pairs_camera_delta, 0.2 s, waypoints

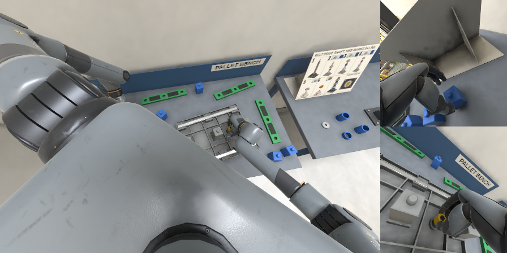R 229 5 810, 0 38 93, -7 -92 38, 16, tips 17 29 123, 25 63 125, 6 61 124, -14 42 57. L -357 -51 790, 0 37 93, -22 -90 37, 61, tips 17 -8 124, 27 -85 125, 6 -85 125, -13 -41 66. Base. Head 36 68. Camera 810, 0 -37 -93

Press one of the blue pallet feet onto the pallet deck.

R: position x=+0 y=+3 z=+3 rotation rx=+0.2 ry=-0.2 rz=-0.5 grip=-14 thumb thumb_x=+3 thumb_y=+28 thumb_z=-11 index index_x=-1 index_y=-16 index_z=-5 middle middle_x=+0 middle_y=-13 middle_z=-6 ring ring_x=+0 ring_y=-1 ring_z=+0 | L: position x=+0 y=+6 z=+14 grip=-1 thumb thumb_x=+0 thumb_y=+0 thumb_z=+0 index index_x=+0 index_y=+0 index_z=+0 middle middle_x=+0 middle_y=+0 middle_z=+0 ring ring_x=+0 ring_y=+0 ring_z=+0 | base forward=+0 left=+0 turn_left=+0.0
